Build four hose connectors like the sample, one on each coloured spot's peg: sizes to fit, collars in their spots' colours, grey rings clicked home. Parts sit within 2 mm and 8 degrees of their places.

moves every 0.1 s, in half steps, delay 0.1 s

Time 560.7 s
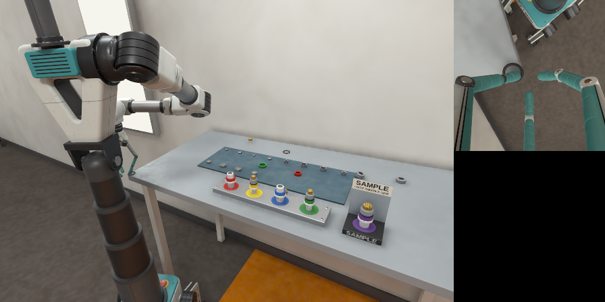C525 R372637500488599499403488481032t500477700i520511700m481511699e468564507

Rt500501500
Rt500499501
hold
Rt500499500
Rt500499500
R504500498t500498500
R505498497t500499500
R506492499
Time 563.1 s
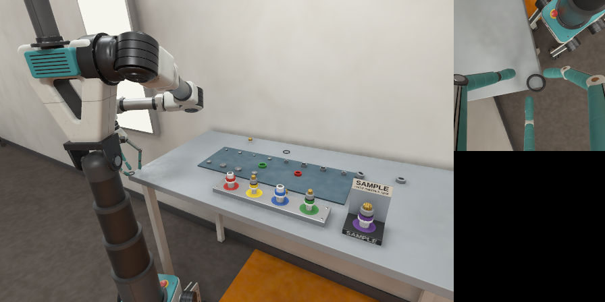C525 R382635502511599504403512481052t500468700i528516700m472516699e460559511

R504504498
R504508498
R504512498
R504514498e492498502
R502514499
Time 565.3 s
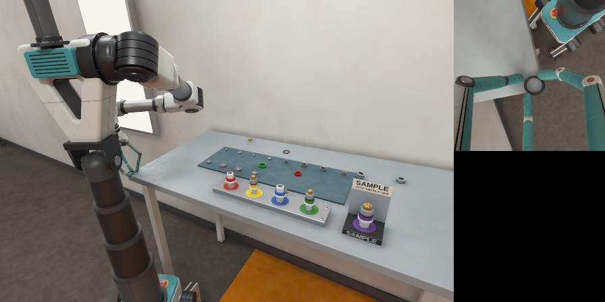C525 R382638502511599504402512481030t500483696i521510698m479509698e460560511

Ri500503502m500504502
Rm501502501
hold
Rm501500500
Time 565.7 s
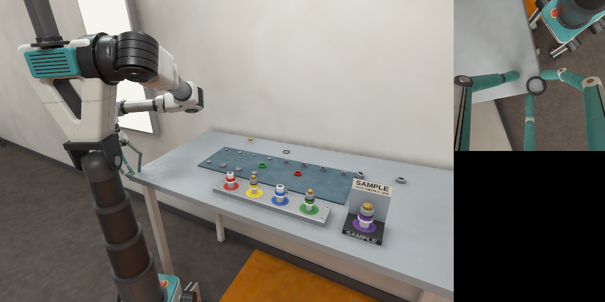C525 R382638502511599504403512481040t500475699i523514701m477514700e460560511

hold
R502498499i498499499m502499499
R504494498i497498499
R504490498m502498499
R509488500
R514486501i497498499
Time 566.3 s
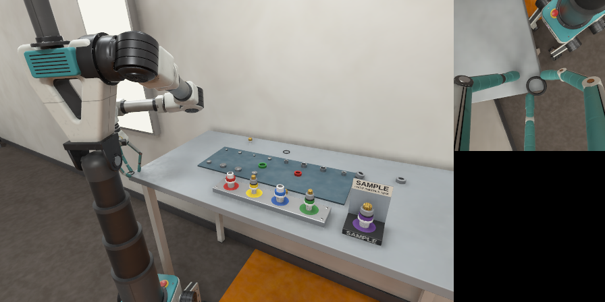C525 R382638502511599504403512481039t500475699i523514700m478514700e461559511

R524484503
R531484504
R534484505i497499499m502499499
R534486505
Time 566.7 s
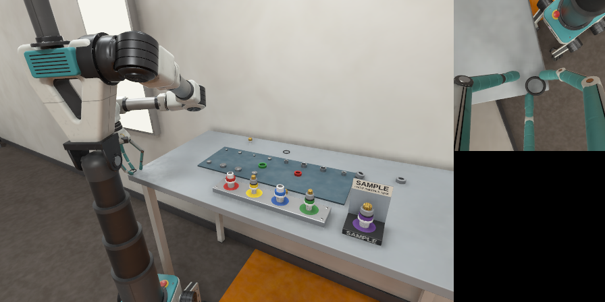C525 R385635503511599504403512481038t500475699i522512700m478513700e464558511

R530488505
R524492503
R516494501m503500499
Rm503500499
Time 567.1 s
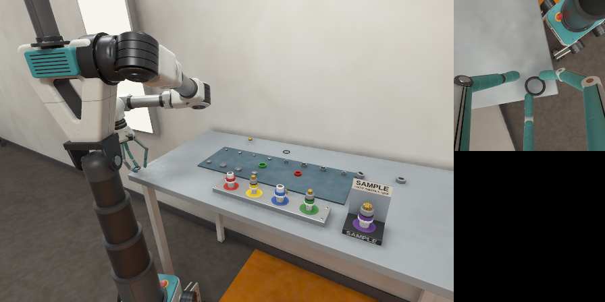C525 R390633504511599504402512481037t500475699i521512699m477512699e468556511

Rm503500500
R504500498
Rm504500500
Ri498500500
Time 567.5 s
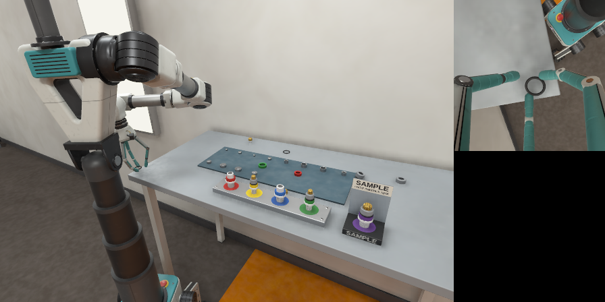C525 R391633504511599504403512481037t500475699i522512699m478513700e469556511

hold
hold
R506498499500498500500i497500499
R513494500500496500500
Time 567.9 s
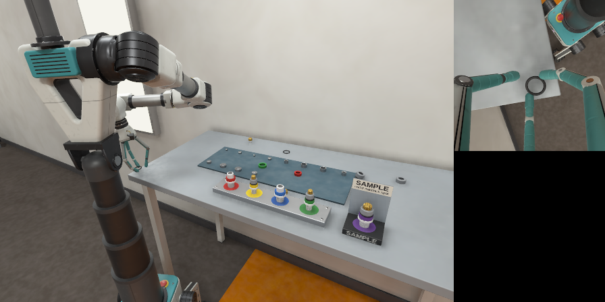C525 R391633504511599504403512481037t500475699i522512700m478513700e469556511

R525490500500494500500
R535488502500492500500i497501499m503499499
R547482503500492500500
R558476503500490500500
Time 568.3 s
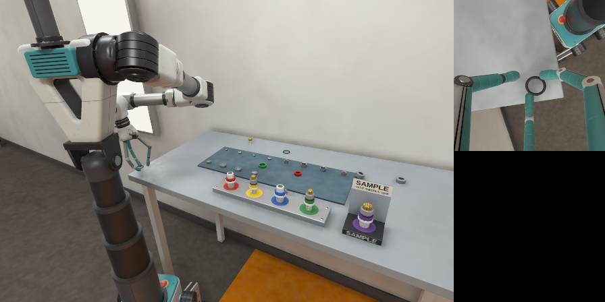C525 R394632504511599504403512478037t500475699i522513699m478513700e472555510

R573472505500490500500i496500500
R587470506500490500500i496499500
R603466507500490500500
R611464505500490500500e602446462
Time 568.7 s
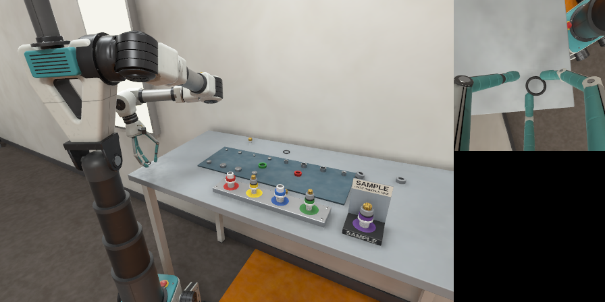C525 R405628505511599505404512473038t500475699i522514700m478512699e483550508

R616464497500488500500
R616466489500488500500i496499499
R614470476500488500500i496498499
R614474463500488500500
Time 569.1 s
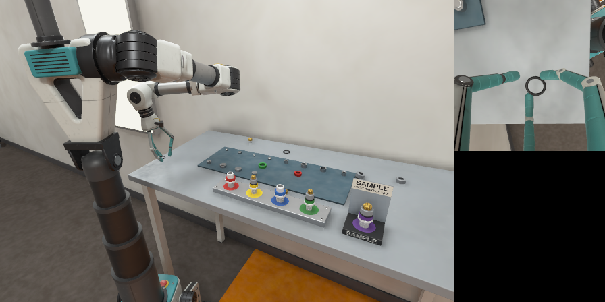C525 R423622506510599506406511467037t500475699i522513700m478512699e501542500

R613480452500486500500
R610484447500486500500e593454401
R607486446500486500500e587452395
R606484448500486500500m504500500e582450385
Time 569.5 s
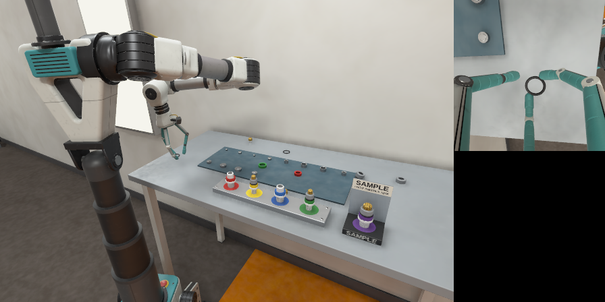C525 R441618500509599507409511460037t500475699i522512700m478512699e518535485

R608484448500486500500e577450367
R610484447500488500500e570448354
R611484444500488500500e561446341
R611484444500486500500e548446330
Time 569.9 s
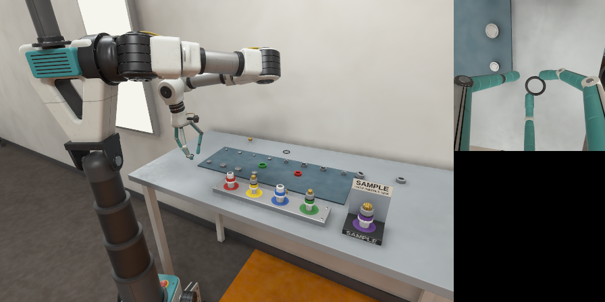C525 R456616493508599508412511454037t500475699i522512700m478513700e531526463

R609484445500486500500m504499499
R608484448500486500500i496500499
R607484446500486500500
R609482445500488500500
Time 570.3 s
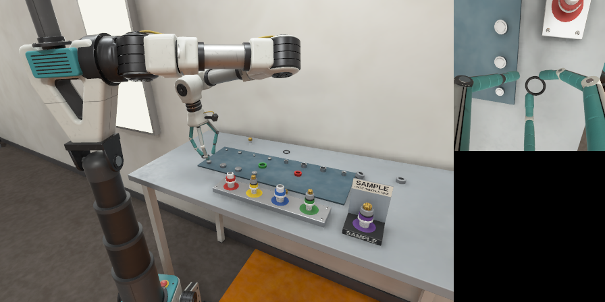C525 R476613483507599508416511447037t500475699i522512700m478513700e538517434

R610482442499488498500
R609484440499488498500
R608488439500488500500m504499498
R610492438500488500500e446452354
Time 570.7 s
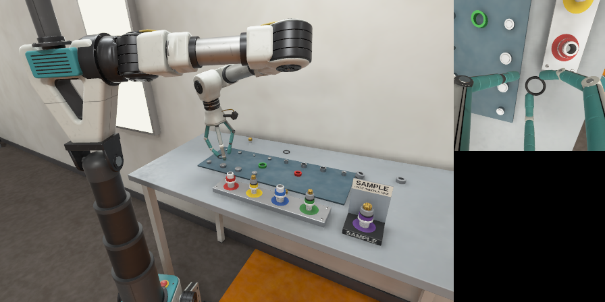C525 R493611475507599508420511441037t500475699i522512700m478513700e535509406

R608498434500488500500e441456371
R606502431502488499500e437458384
R605504429500490500500e439458401
R604504427500490500500i495500499e440460412
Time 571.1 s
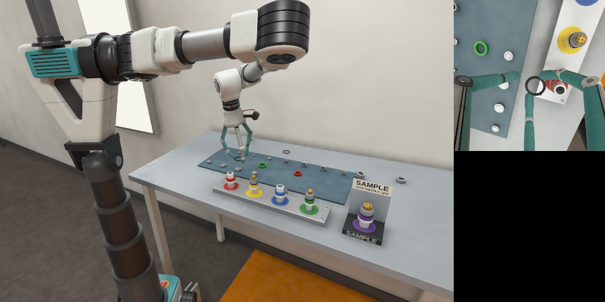C525 R511610465506599509424510436037t500475699i522512700m478512699e526501384

R602502428500492500500m504499500e444464423
R599500427502492499500e445468434
R594502421502492499500e446472440
R584506415i496499499e446478445
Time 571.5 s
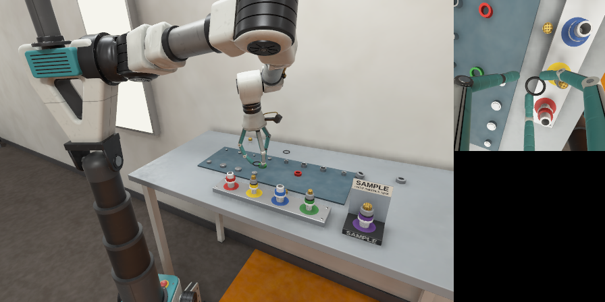C525 R527610454505599509427510432037t500475699i521513700m478512700e517495371

R566510411500496500500e447482447
R546512412e449486450
R531514418
R521518428i496499499m504500499
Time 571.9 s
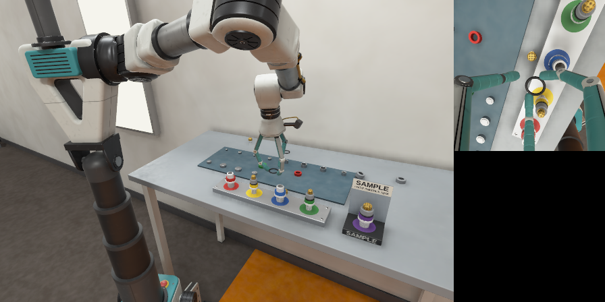C525 R539611440505599509429510430037t500475699i521513699m478512700e509492363

R515524447
R509528466
R506526481i496499499
R505520493
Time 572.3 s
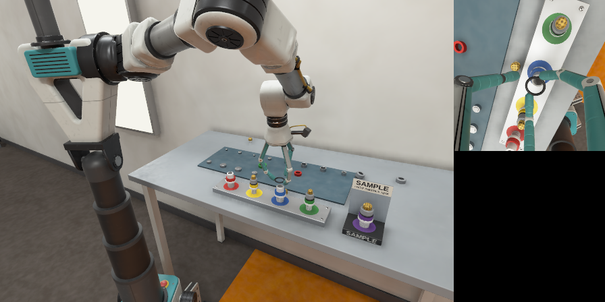C525 R541615431505599510429510430037t500475699i522513699m478513700e504491358

hold
hold
Rm505499499
hold
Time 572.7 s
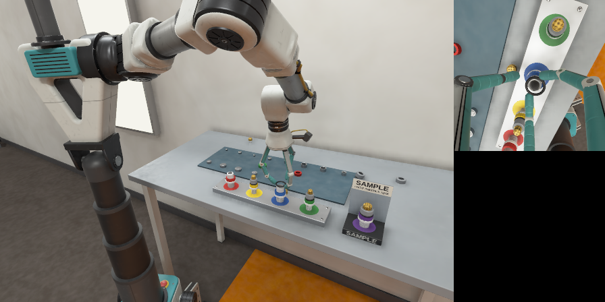C525 R542617430505599509429510430037t500475699i522512699m478513700e504492359

hold
hold
R501502502
R500502504
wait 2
R501502502
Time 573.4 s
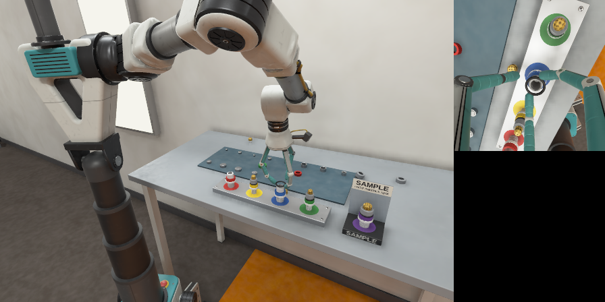C525 R542617430505599509429510430037t500475699i522512699m478512700e505492359

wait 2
R500504500
R500506500
R500506500
R502506499
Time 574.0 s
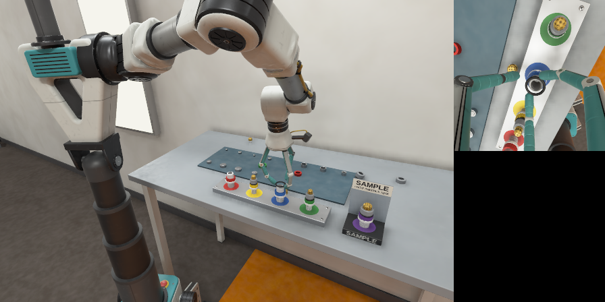C525 R542618430505599509429510430037t500475699i522512699m478512700e505492359

hold
R500504500
hold
hold
hold
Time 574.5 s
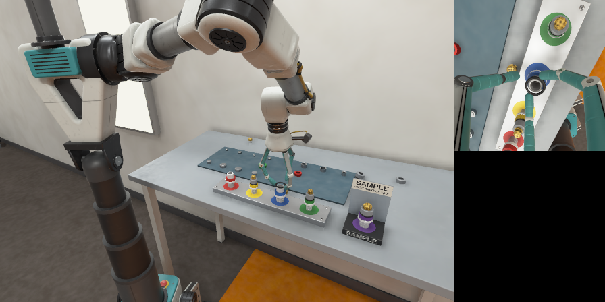C525 R542618430505599509429510430037t500475699i522512699m478512700e505492359

hold
R502504499
Rm505500498
R501506502
R501508502i496500500
R501508502
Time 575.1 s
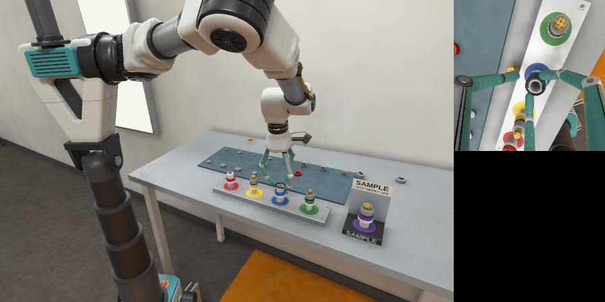C525 R542619430505599509429510430037t500475699i522512699m479513699e506493360

R503510501e502510499
R503510501i495499499m504499500
R502510499
R500510500
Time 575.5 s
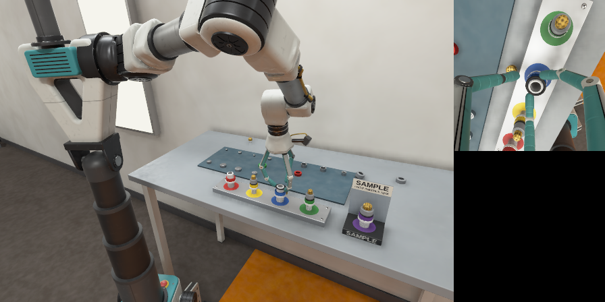C525 R542620430505599509429510430037t500475699i522513700m479513699e506494360

R500510500
hold
Ri495499498
hold
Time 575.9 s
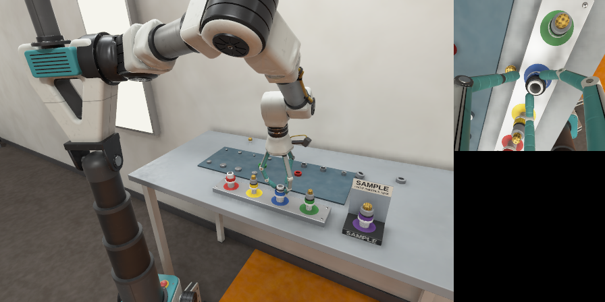C525 R542621430505599509429510430037t500475699i522513700m479513699e507494360

hold
hold
Rt500495500i499502499m500501499
Rt500493500i502503499m497503499
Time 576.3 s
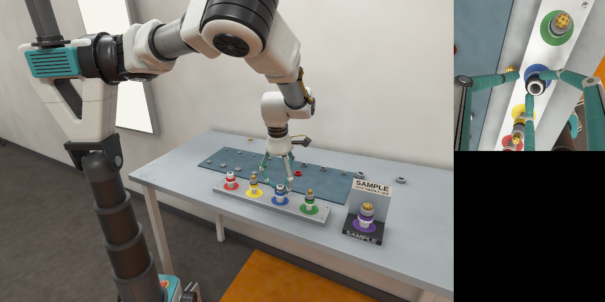C525 R542622430505599509429510430037t500475699i522512699m478513699e507494360

Ri503504500m497503500
Ri504503500m497503500
Ri504501501m497501501
hold
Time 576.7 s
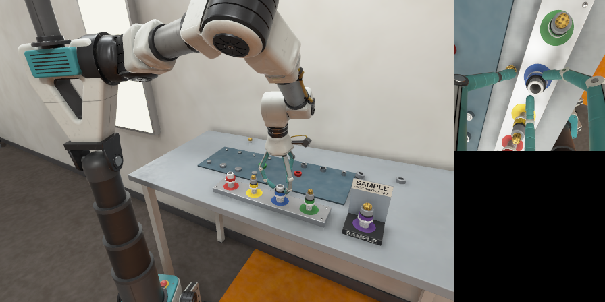C525 R542622430505599509429510430049t500468699i525517699m475516699e507494360

hold
R502492499i500499500
R503480501
R503462505
R507452517
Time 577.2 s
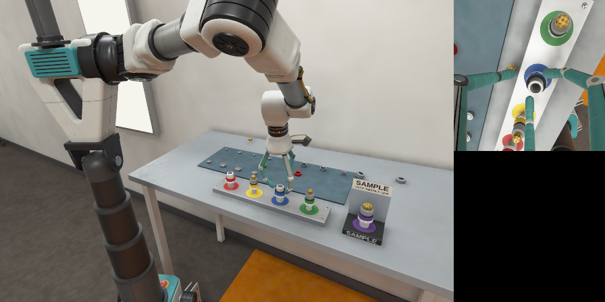C525 R542620430505599509429510430050t500468699i527516699m473516700e506494360

R511452546e511494512
R517460575e537506535
R522470602498504501500e560518559
R528480617497510504500e577524577
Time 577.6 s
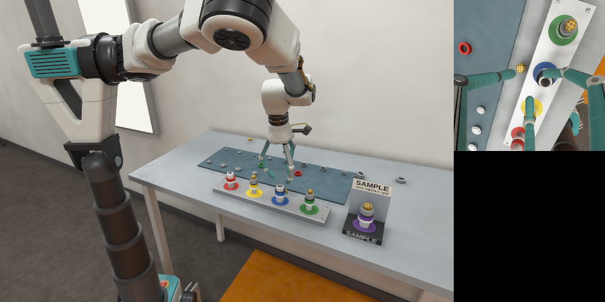C525 R543613436505599510429511430050t500468699i527516699m473516700e507492361

R528492626498514505500e583532594
R528502630497518506500t500502500i498499500m503498500e586538606
R523512630497522506500t500505500i496498500m504497500e581542615
R522518631495524507500i496498500m504497500e575546621
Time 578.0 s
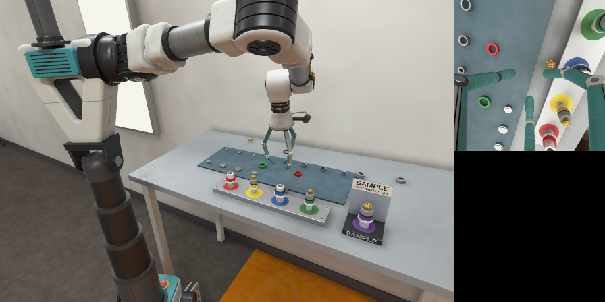C525 R547611455503600508425508435049t500469699i527515699m474516700e520497375

R521518629495526507500t500504500i496498500m504497500
R521516629495526507500t500501500i499500500m501499500
R520516627496528509500t500507498i491495497m510494497
R522518627496528509500t500502500i499499500m501499500
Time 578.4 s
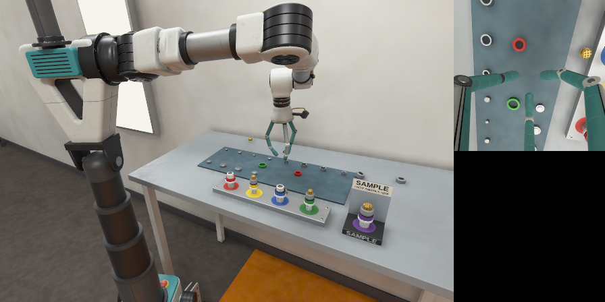C525 R550613475500600504416502446038t500474699i522513699m478512700e532504395

R521518625496530509500t500504499i494496499m507496498
R522516624495530507500t500498502i503501502m496502502
R521516625495528507500t500499501i502501501m497502501
R522518628495526507500
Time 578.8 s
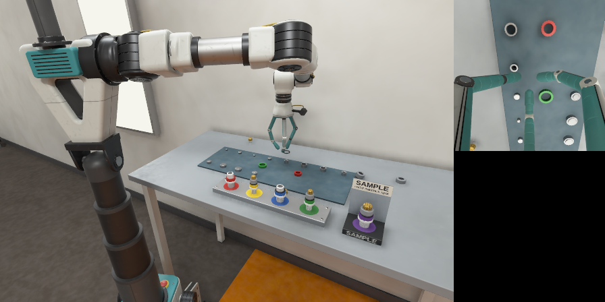C525 R552616495494600502409496460028t500478699i517510698m484509698e537511416

R522522628497524506500
R522526624497522506500e489540642
R519540610498520505500
R516552591497518504500
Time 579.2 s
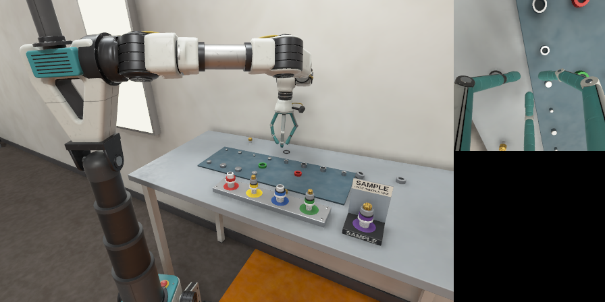C525 R555620515490599500404490473034t500477700i520512699m480512700e538519438

R511560564
R508560541
R507550521
R506536511
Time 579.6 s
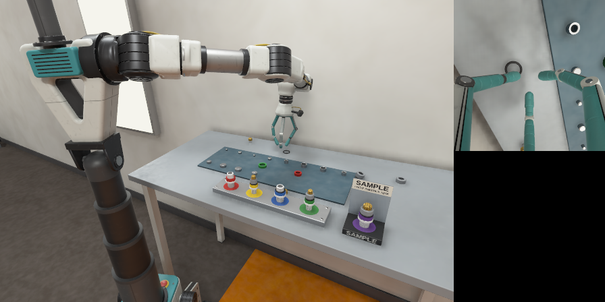C525 R557628528487599499403487481034t500477700i520512699m480512700e534525454

R503520505
hold
hold
hold
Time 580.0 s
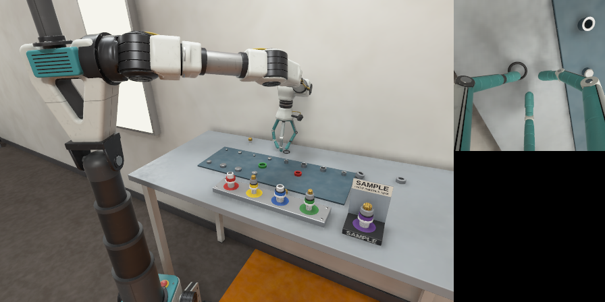C525 R558633530488599499403488481034t500477700i520512699m480512700e533527457

hold
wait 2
R499498494
hold
hold
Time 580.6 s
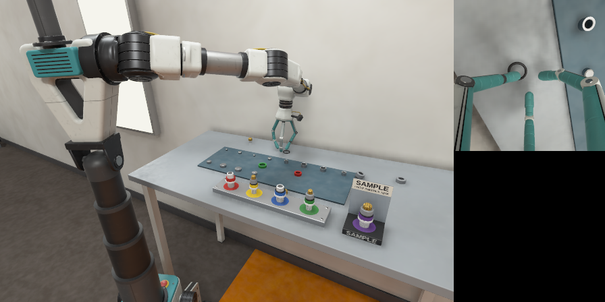C525 R558633529488599499403488481034t500477700i520512699m480512700e533527457

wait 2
R502502499
R502504499
R502510499
R502514499
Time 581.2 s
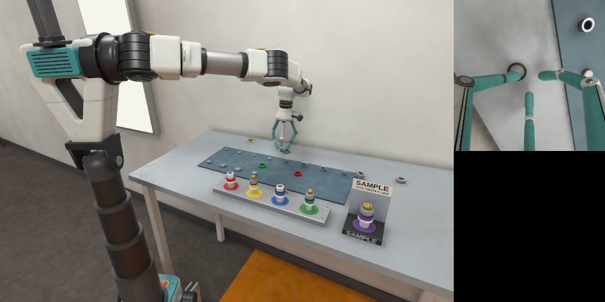C525 R558633529488599499403488481034t500477700i520512699m480512700e533527457

R502516499
R500516500
R499514498
R499510498
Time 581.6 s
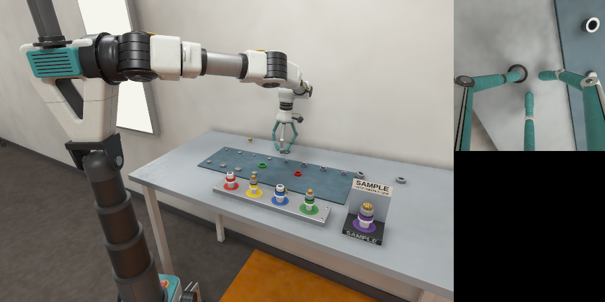C525 R558636529488599499403488481034t500477700i520512699m480512700e533529458

R497506499
R494502501
R488502504
R485502506
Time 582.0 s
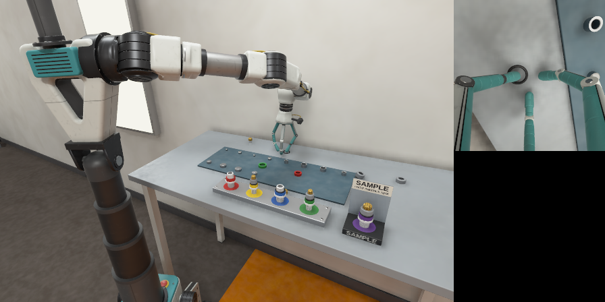C525 R558637529488599499403488481034t500477699i520512699m480512700e532529458

R480502509
R474502511
R469502514
R465500519
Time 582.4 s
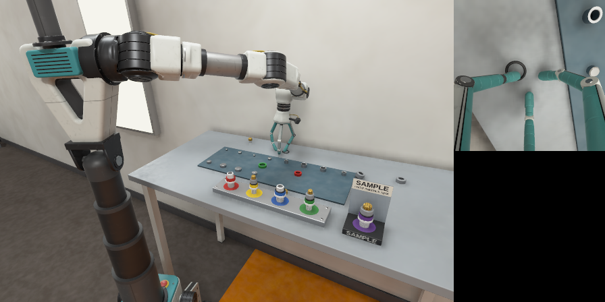C525 R555637531488599499402489481034t500477699i520512699m480512700e532529459

R459500521
R453502522
R448502525
R445502529
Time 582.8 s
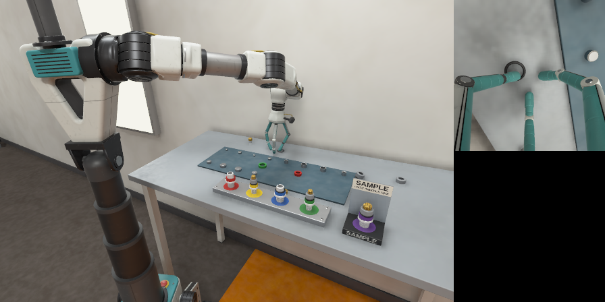C525 R549637535488599499403488481034t500477699i520512699m480512700e532529460

R441502534
R441504534
R441502534
R438502533
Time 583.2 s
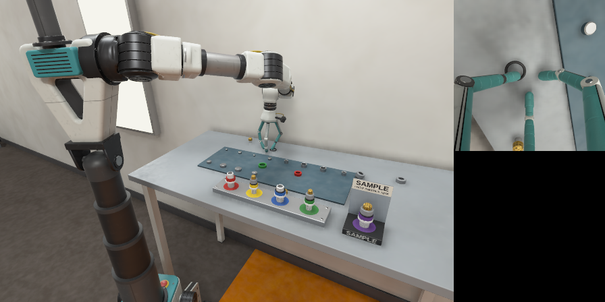C525 R540637540489599499402489481034t500477699i520512699m480512700e530530464

R438502533
R436502534
R436502534
R438502533
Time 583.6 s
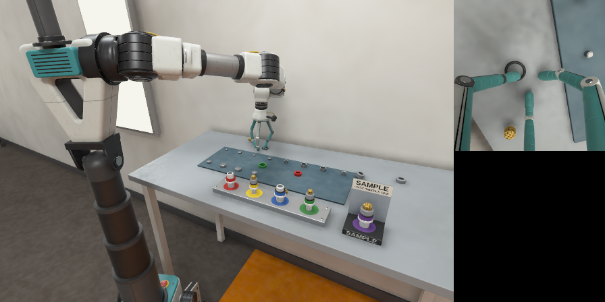C525 R531637545489599499402489481034t500477699i520512699m480512700e528530468

R436502534e480502540
R438502533
R438502533
R440500532
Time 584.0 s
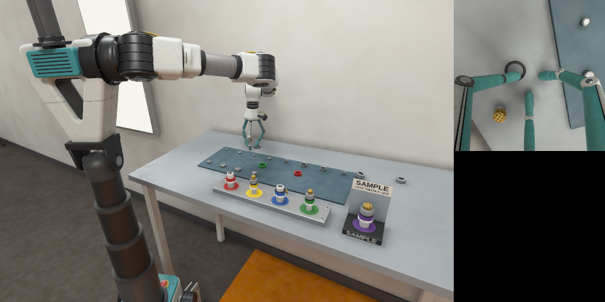C525 R521637551489599499402489481034t500477699i520512699m480512700e526531473

R441500534
R441500534
R441498534
R440498532
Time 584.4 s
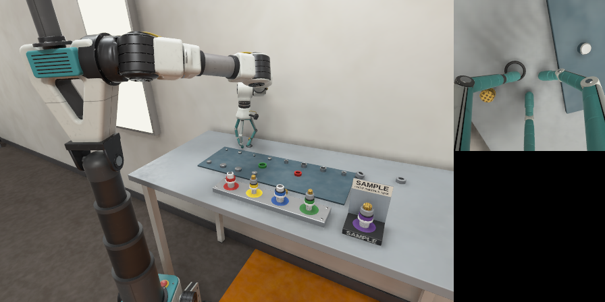C525 R511637557488599499403488481034t500477699i520512699m480512700e523531479

R441498534
R443498534
R443500534
R443500533
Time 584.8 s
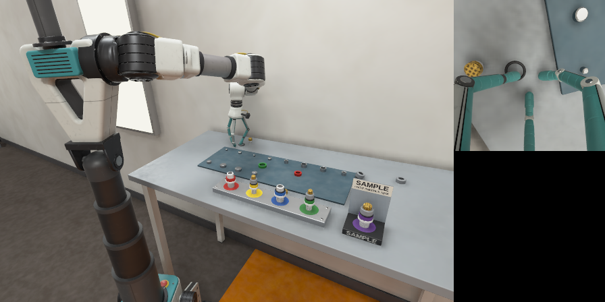C525 R501637562488599499403488481034t500477700i520512699m480512700e519532485

R445500529
R449498527
R456498523
R461500521
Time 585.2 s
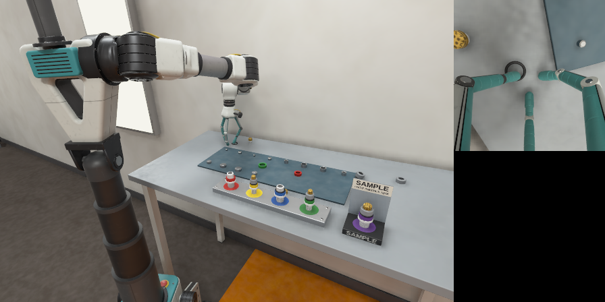C525 R492637568488599499403488481034t500477700i520512699m480512700e514533490

R468500517
R473500514
R479500511
R482500509
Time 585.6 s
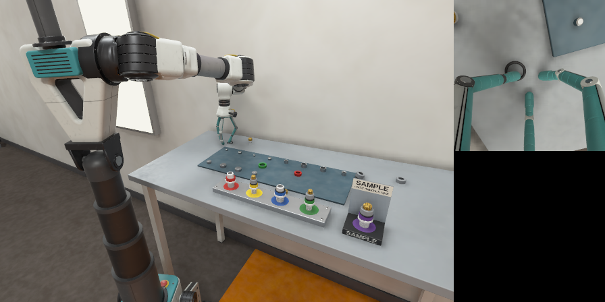C525 R487637571488599499403488481034t500477700i520512699m480512700e510534494

R488502507
hold
hold
R499500498
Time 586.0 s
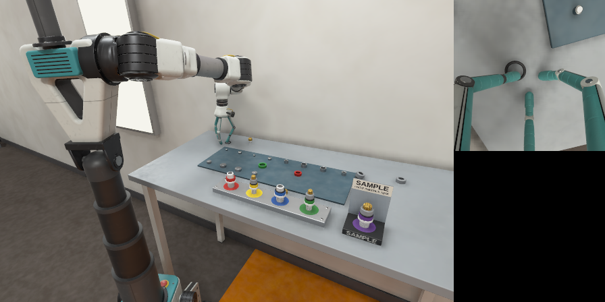C525 R484637573488599499403488481034t500477700i520512699m480512700e509534496

hold
hold
R497500499
R494500501
R489500506
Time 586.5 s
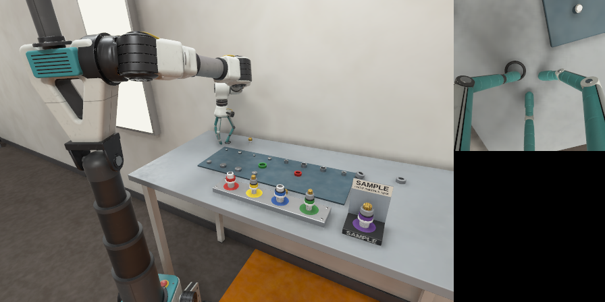C525 R484637573488599499403488481034t500477700i520512699m480512700e509534496

R484500508
R477500512
R470500516
R461500516
